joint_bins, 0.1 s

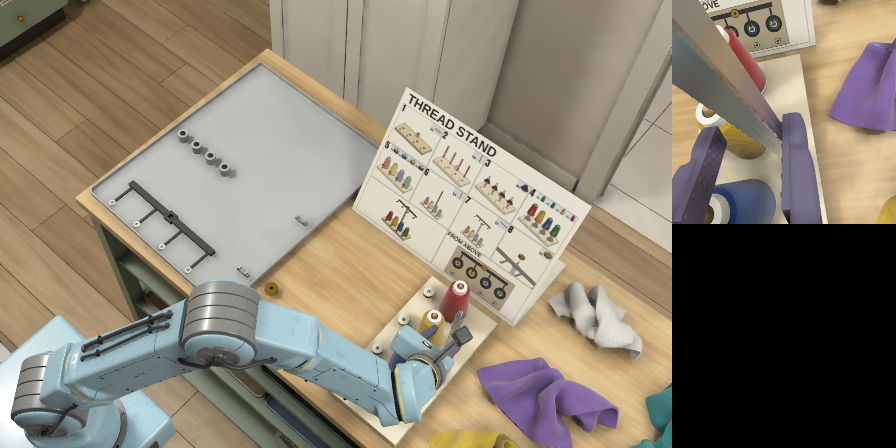R joints 49 42 -3 95 81 52 39, 568 -429 162, 87 1 -50, 1 -100 0, 38. Torso joints 530. Base. Camera -21 -639 1464, 42 34 -84, 66 -75 2

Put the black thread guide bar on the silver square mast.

130 126 127 130 125 130 128 136 128 128 128 128
